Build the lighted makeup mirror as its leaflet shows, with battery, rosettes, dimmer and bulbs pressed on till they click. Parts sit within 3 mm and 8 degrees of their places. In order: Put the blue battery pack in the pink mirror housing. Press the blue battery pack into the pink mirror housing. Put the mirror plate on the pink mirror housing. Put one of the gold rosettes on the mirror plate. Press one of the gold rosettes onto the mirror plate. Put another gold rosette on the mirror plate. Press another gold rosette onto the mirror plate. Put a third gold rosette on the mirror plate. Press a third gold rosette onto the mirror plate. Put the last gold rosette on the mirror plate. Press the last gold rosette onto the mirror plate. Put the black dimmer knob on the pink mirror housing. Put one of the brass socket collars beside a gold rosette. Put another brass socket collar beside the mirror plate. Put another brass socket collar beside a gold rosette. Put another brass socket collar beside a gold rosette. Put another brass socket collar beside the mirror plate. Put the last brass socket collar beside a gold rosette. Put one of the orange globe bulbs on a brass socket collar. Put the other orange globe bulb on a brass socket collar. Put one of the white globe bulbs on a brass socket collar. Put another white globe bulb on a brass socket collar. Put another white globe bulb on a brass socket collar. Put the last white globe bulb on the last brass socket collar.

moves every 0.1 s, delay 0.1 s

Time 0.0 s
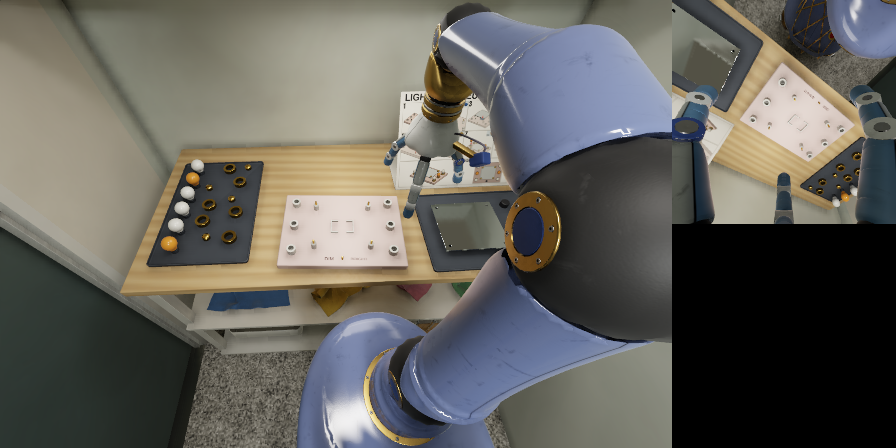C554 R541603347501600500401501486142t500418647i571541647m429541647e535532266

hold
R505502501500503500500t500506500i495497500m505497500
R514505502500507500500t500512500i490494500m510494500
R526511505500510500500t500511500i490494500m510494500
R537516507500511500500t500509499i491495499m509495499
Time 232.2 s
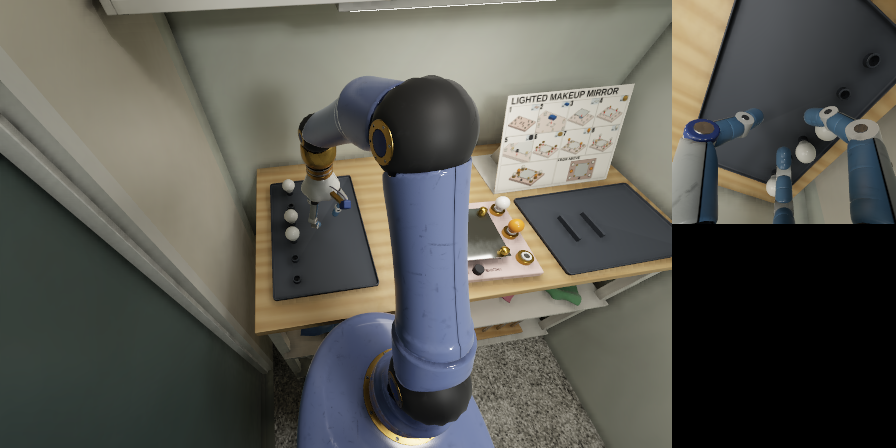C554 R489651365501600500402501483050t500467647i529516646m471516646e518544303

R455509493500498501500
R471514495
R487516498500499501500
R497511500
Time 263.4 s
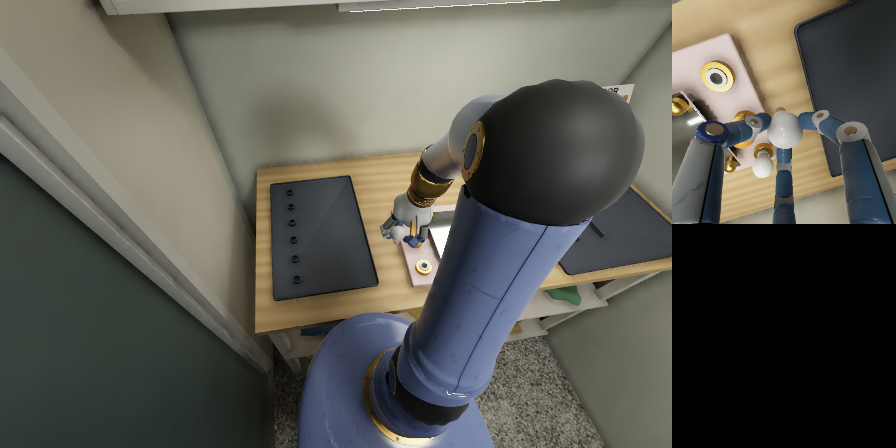C554 R543651348490599509425486565032t500476646i521513647m480512646e535535283

R539505472
R526512482
R512516493499501499500
R503511499t500512495i483489492m516491492
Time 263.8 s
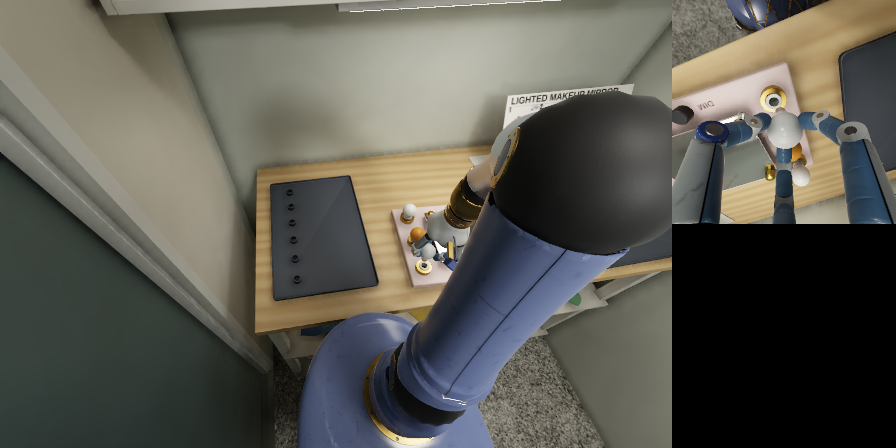C554 R558653337489599509425486565032t500476646i521513647m480512646e538534280

Rt500510496i486491493m513493493
hold
Rm513492494
hold
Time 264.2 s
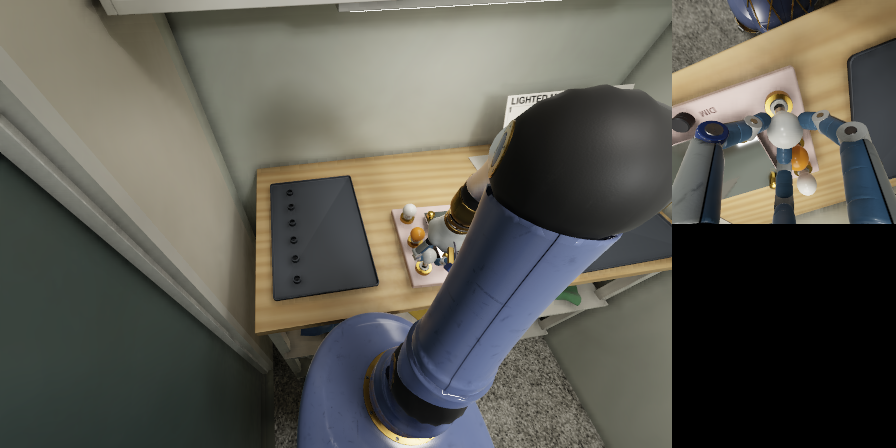C554 R558656336490599508425487565032t500476646i522513647m480512646e538535282

hold
R502503499501500503500
R503507499502500505500
R503509500502500503500
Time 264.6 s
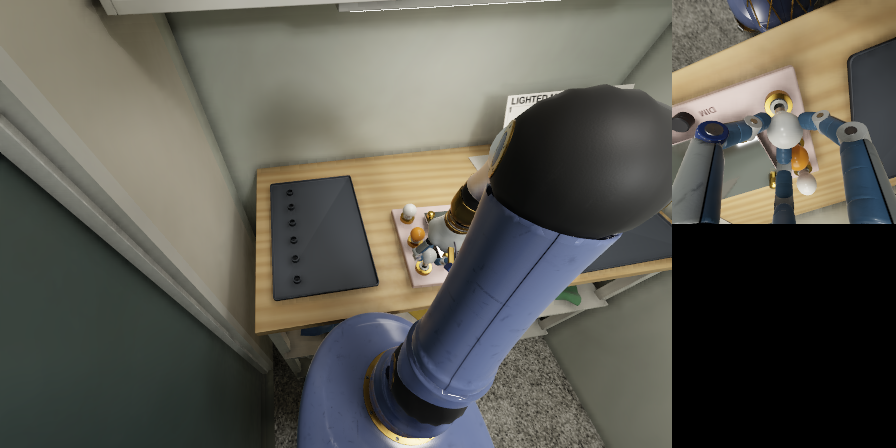C554 R559656336489599508426486565032t500476646i521513647m480512646e539535282

R501508500
R500505500
R500502500
hold
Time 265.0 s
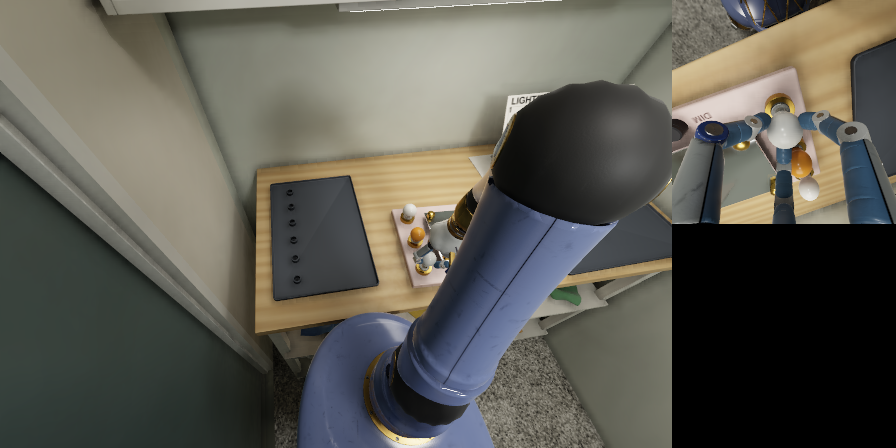C554 R559660336486598510426483565033t500476646i521513647m480512646e540536285

hold
R500504500
R500508500
R500508500
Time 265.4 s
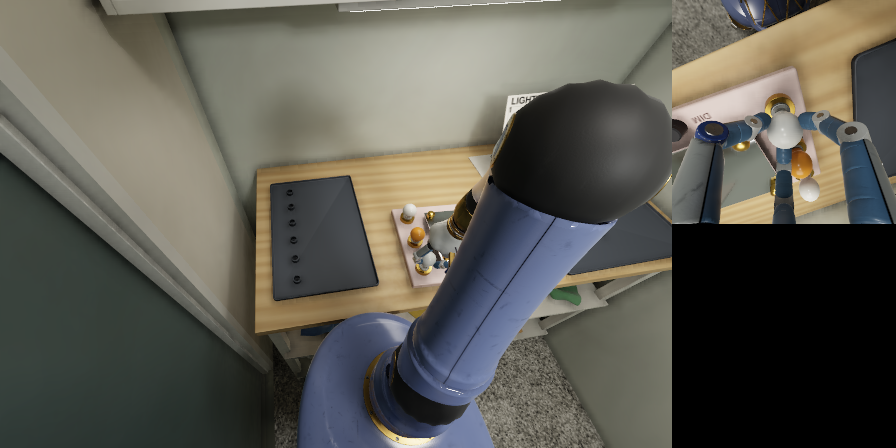C554 R559660336486599510426483565033t500476646i521513647m480512646e540536286

R500506500
R500505500
R501506500t500512496i484489493m515492493
R501506500t500513495i482488491m517491492
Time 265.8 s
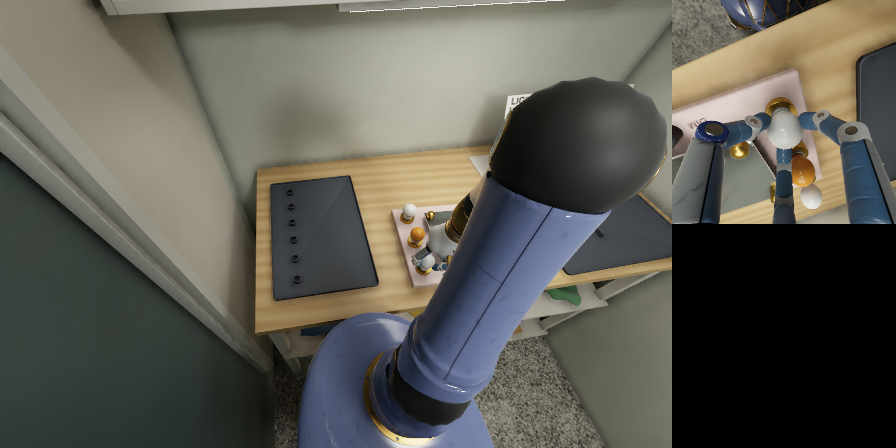C554 R559663336486598510426483565032t500476646i522513646m480512646e541536288

Rt500514494i480487490m518489491
hold
hold
R500501500
R500498500
